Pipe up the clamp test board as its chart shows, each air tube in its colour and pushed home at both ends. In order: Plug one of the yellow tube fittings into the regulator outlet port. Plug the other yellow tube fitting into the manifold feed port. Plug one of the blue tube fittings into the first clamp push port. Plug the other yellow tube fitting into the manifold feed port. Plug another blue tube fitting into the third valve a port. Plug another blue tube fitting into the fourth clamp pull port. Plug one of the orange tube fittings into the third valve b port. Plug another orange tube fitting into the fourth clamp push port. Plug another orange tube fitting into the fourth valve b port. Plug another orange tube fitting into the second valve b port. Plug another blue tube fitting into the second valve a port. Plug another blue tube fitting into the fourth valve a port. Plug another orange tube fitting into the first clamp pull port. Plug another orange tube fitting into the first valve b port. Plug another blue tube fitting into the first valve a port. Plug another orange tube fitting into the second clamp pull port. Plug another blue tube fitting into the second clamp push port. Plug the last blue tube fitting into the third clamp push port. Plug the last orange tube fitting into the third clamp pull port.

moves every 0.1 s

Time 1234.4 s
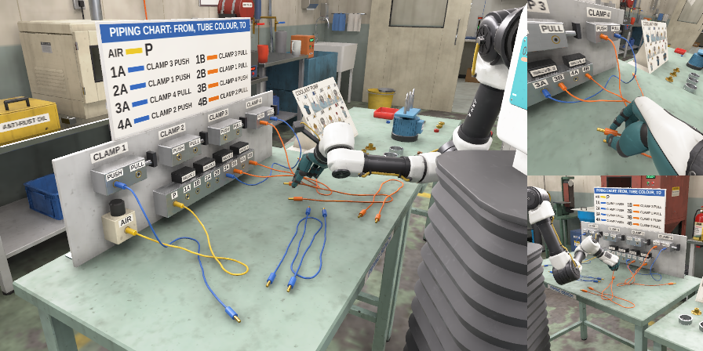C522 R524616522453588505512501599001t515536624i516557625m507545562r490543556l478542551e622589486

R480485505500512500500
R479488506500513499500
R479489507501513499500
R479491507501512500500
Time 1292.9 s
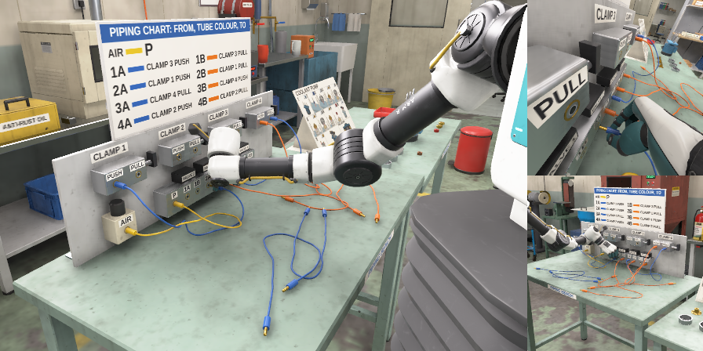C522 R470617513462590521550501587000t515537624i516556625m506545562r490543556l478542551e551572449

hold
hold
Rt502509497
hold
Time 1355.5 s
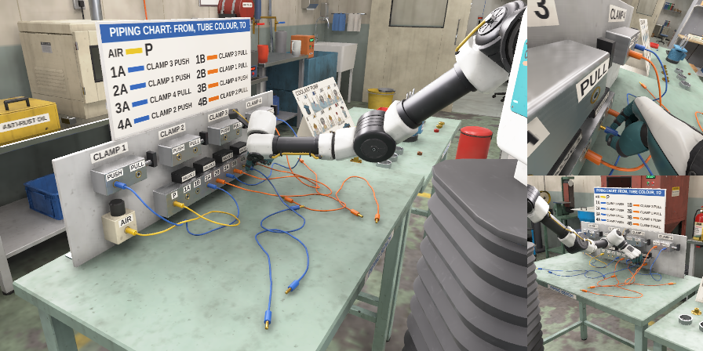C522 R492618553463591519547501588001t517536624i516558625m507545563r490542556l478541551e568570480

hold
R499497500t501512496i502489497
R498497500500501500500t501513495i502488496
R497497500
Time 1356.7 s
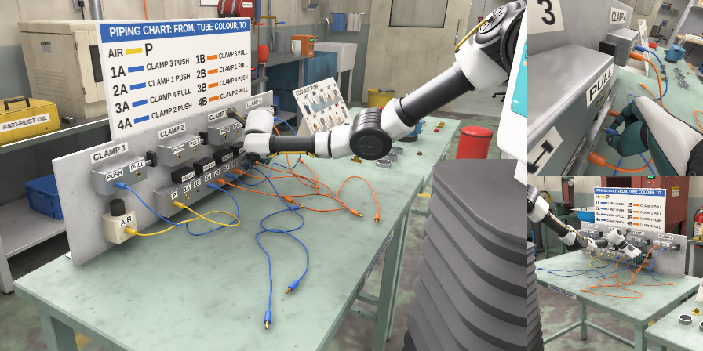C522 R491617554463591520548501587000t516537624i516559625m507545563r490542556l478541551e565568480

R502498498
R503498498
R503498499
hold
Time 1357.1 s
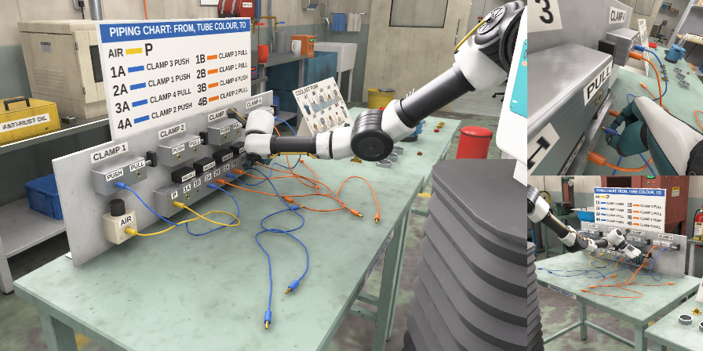C522 R491617553462590520548501588000t517537624i516559625m507545563r490542556l478541551e567569480

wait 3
Rt501506498i501493498
Rt499500500i499500500
Rt500498500i500502500
Rt500496500i500504500
hold
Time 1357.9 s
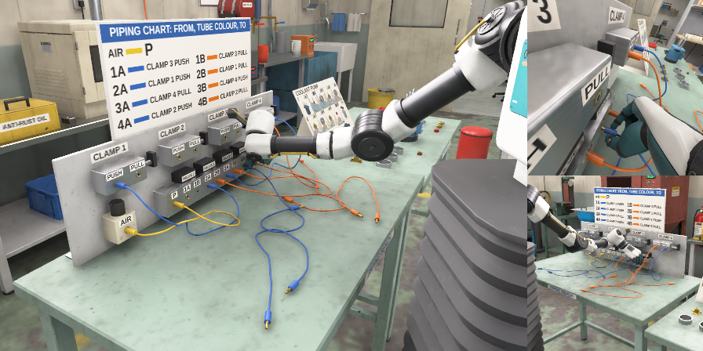C522 R491617553463591520548501588003t517534624i516560625m507545563r490542556l478541551e567569480

hold
Rt499498500i499501500m500498503r500499502l500499501
Rt498498500i499501500m500499503r500498506l501498505
Rm499499507l500499504
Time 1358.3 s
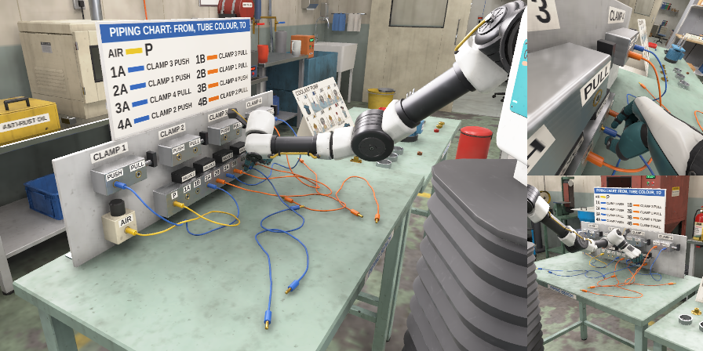C522 R491617554463591520548501587008t516531624i515564625m507544566r490541560l478540554e567569480

hold
R503497497500501500500r500500502l500500502
R506497495501504501500m500500502r500500502
R508497493501506502500m500500502
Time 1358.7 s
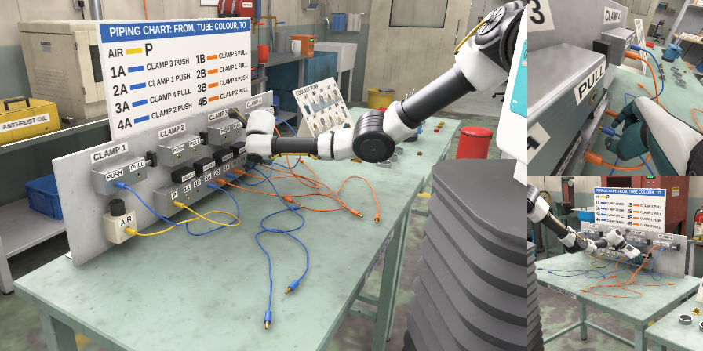C522 R492617553463590522551501586008t516530624i515564625m506543571r490540563l478540557e568570480

R508498493502507503500m500500502r500500502l501500502
R507498494502507503500m500500502r500500502
R506498495501505502500m500500502
R503497496500503501500r500500501l500500501
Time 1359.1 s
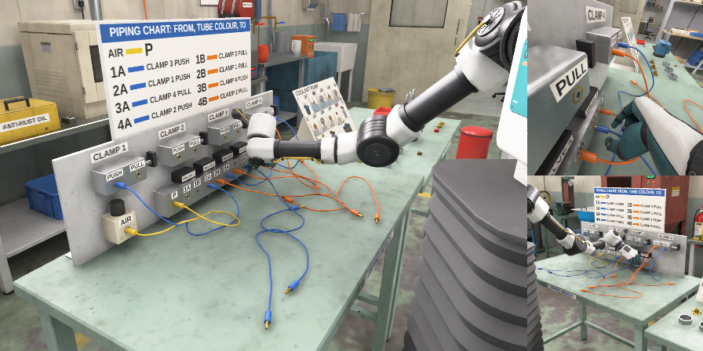C522 R495617551461588527558501581008t516530624i515564625m506543573r490540565l479540558e570572479

hold
R501498499l500499501
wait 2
R502498499t499504500i500495500
R502498500
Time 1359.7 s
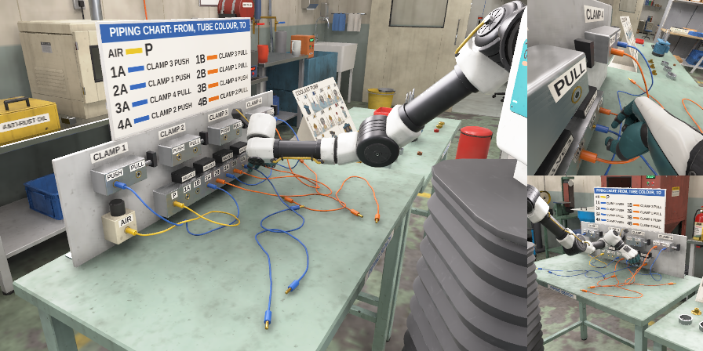C522 R495617551462588527559501581008t516530624i515564625m506543574r490540566l479539560e570572479

Ri501495500
Rt500503500i501494500
Rt500503500
Rt500503500i500495500
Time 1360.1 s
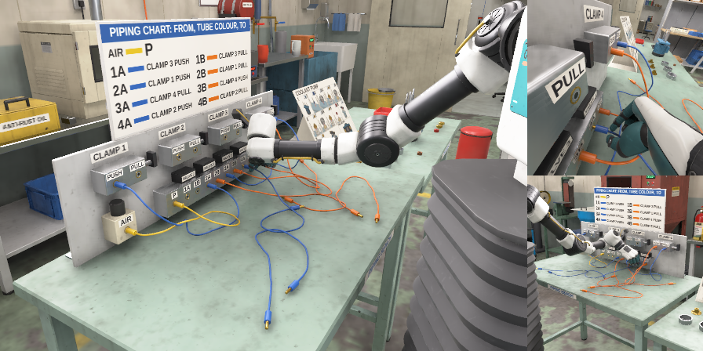C522 R495617551462588527559501581000t515535624i516556626m506543574r490540566l479539560e570572479

R502497499t500503500i500494499
Rt500504500i501494499
R501498499i501494499
Rt500505500
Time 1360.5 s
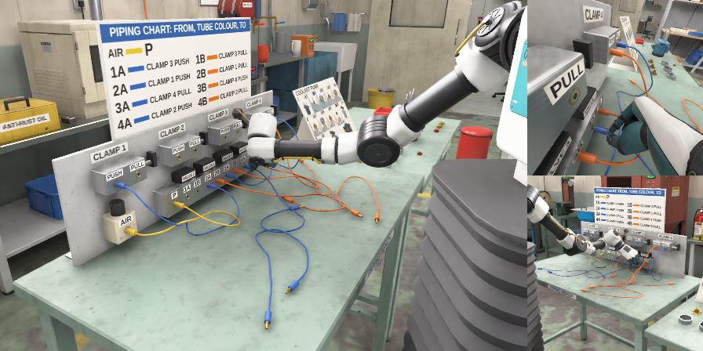C522 R495617551462588527559501581000t515537625i516553626m506543574r490540566l479539560e570572479

Rt500506500i501494498
Rt500507500i500498500
R500498499t501510497i502490497
R498498500t502521491i504479491m500500497r500500497l501501498
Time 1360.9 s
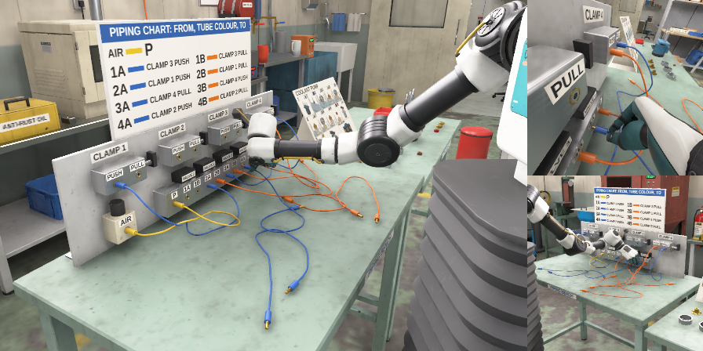C522 R495617551462588527559501581000t515539626i516553626m506543574r490540566l479539560e570572479

R498498500t504530485i506469484
R497498501t504531485i506469484m500500497l501500497
R496498501m500500497r500500497l500500498
R495498501m500500497l500500498
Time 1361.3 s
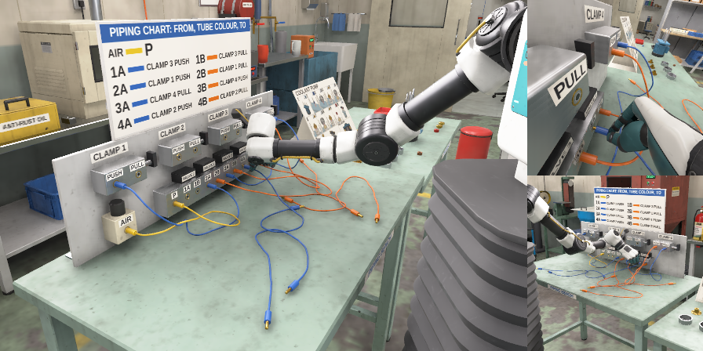C522 R495617551462589527559501581000t515539625i517550625m506543570r490540562l479539557e568571479

R494498501t504532485i506471484m500500497r500500497l500500498
R494498501m500500497r500501497l501501498
R493498502m500500497l500501498
R491498502m500500497r500501497l500501498
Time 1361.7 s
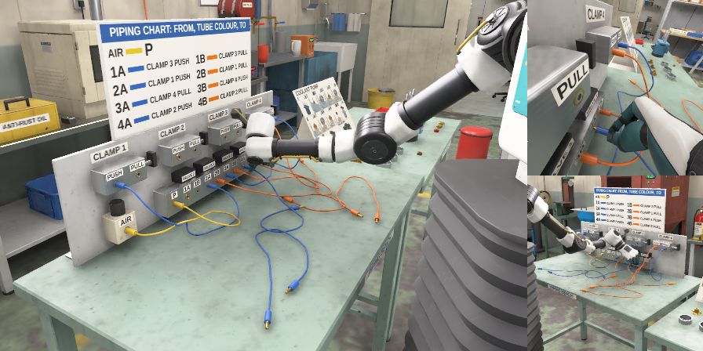C522 R494617552463589527559501580000t514539625i517550625m506543566r490541559l479540554e567570478

R490498503m500500497l500500498
R490498503m500501498r500501498l500501498
R489497503
R488498503m500501499r500501499l500501499
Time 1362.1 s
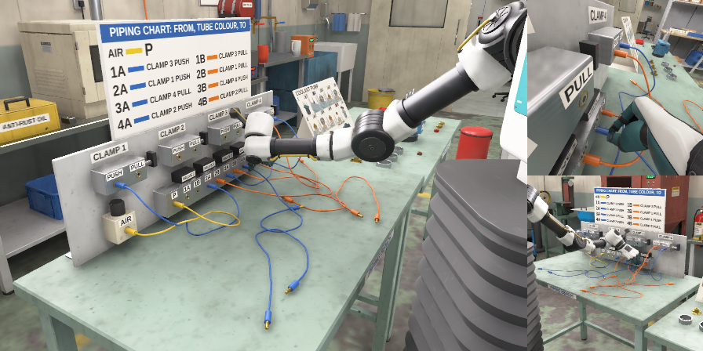C522 R493617552463589527559501581000t514539625i517550625m506544563r490542557l478541552e565569478

Rr500501499
hold
R491498502
hold
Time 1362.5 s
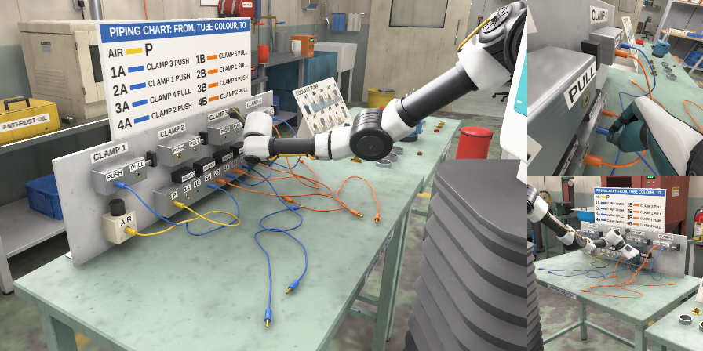C522 R493617552463589527559501580000t514539625i517550625m506545563r490543556l478542551e564568478

hold
R493498501
R495498500
R496499499
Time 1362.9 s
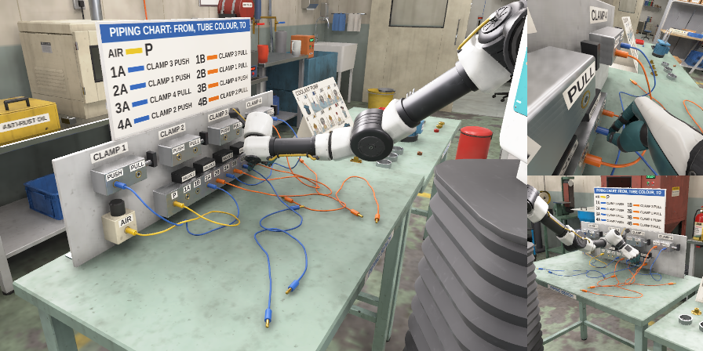C522 R493617552463589526559501581000t514539625i517550625m506545563r490543556l478542551e565569478

R498499499
R499499498
R500499498i506470484
R501499497
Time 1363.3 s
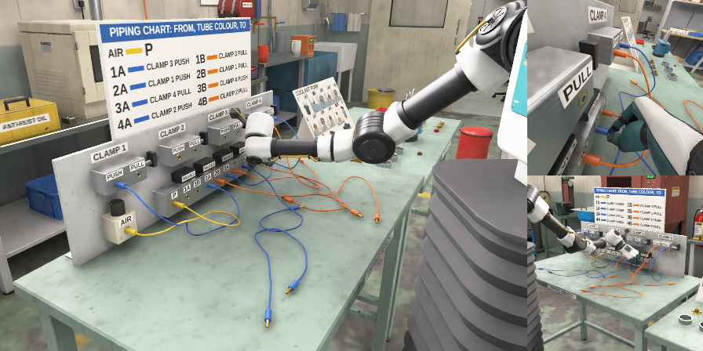C522 R494617552462589527559501581000t514539625i517550625m506545563r490543556l478542551e567570479

R501499497
R501499497t504533485
R502499496
hold
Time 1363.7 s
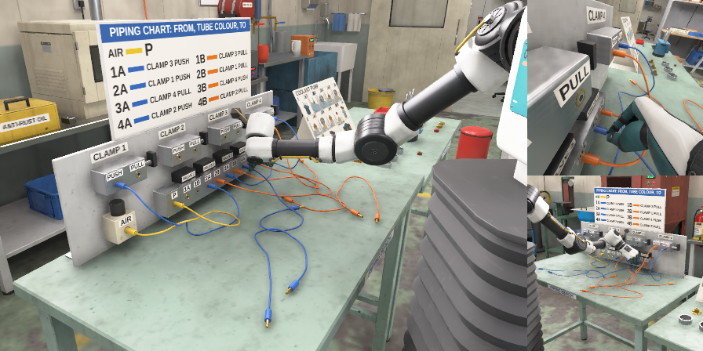C522 R494617552462588527559501581000t514538625i517550625m506545563r490543556l478542551e568571479

hold
hold
Rt504531486i506472485
Rt502518492i502486493m500499504r500499502l501499502
Rt501498498i499508501m500499509r500498506l501498505
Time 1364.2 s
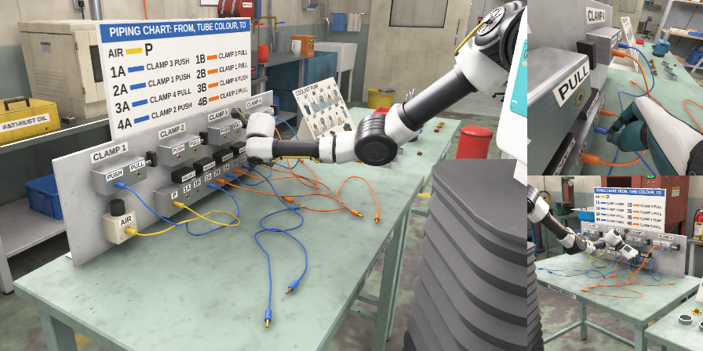C522 R494617551462588527559501581000t516539625i519550626m506544563r490542556l478541551e568571479

Rt499488499i497519501m500500508r500498509
Rt497486499i491520500m500500506
Rm500500504r500500504l500500502
Rt499496500i498503499m500500502r500500502
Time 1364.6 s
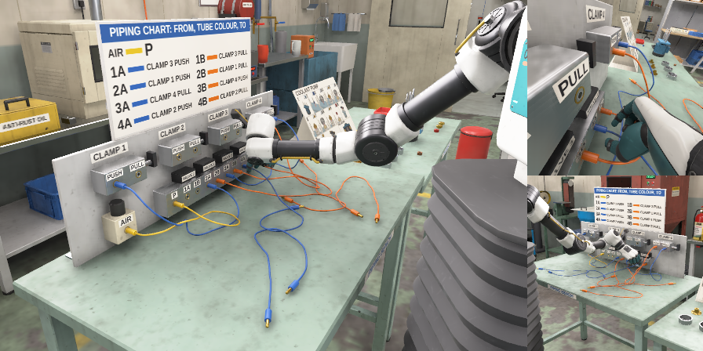C522 R494617551462588527559501581014t515527624i516569626m506544573r490540565l479540556e568571478

Rt500500501i499498500m500500502l500500502
hold
R502497499i500498500l500500502
R502495499
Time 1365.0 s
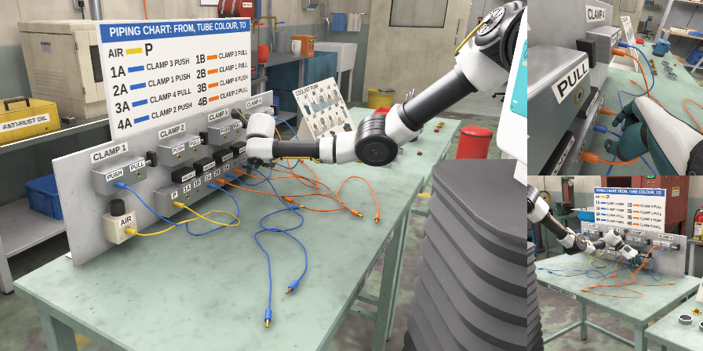C522 R494617551462588527559501581014t515527625i515567626m506543574r490540566l479540558e569572479

R503491498
R505486497l500499501
R509481494
R514478492
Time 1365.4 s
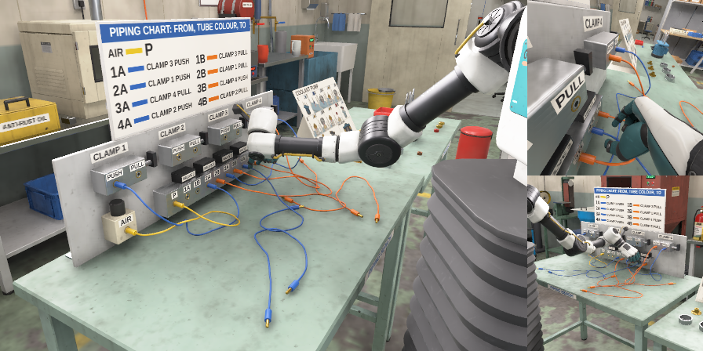C522 R496613550462588527559501581013t515527625i515567625m506544574r490540566l479539560e572573480

R518477489
R517480489
R511488493
hold
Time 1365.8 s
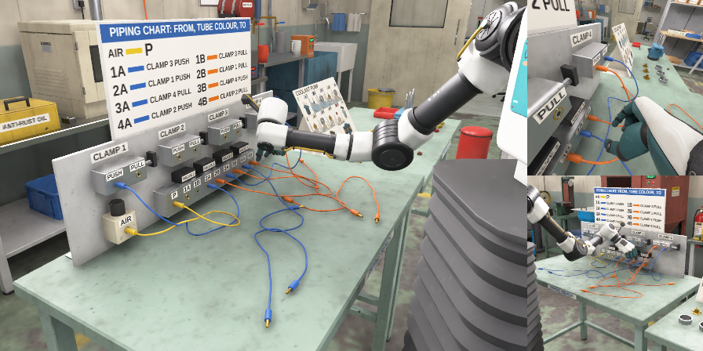C522 R502606547461588527559501581013t515527625i515567625m506544574r490540566l479539560e579576483

hold
hold
hold
hold
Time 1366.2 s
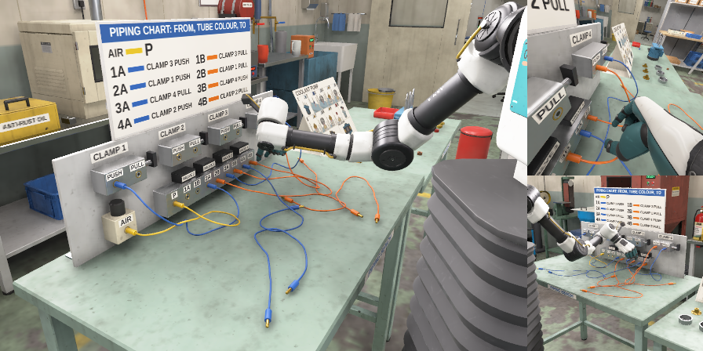C522 R502606547462588527559501581013t515527625i515567625m506544574r490540566l479539560e579576483

R504499494
R509499487
R514500480500501500500
R517501476
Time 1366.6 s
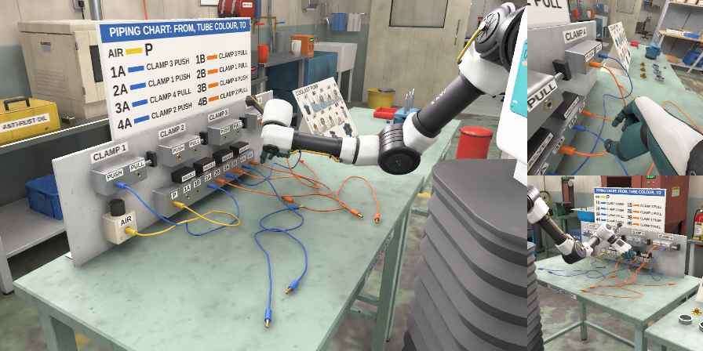C522 R506606541462588527560501580013t515527625i515567625m506544574r490540566l479539560e583578482

R518502474500502500500
R518503474500503500500
R517504474500504500500
R516507474500504500500
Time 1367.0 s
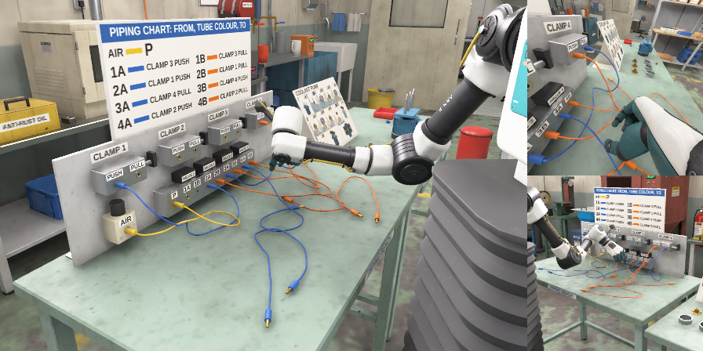C522 R513608531463588529563501578013t515527625i515567625m506544574r490540566l479539560e590583478

R516509475500504499500
R516511476500503499500
R515513477500503500500
R514516479500503500500
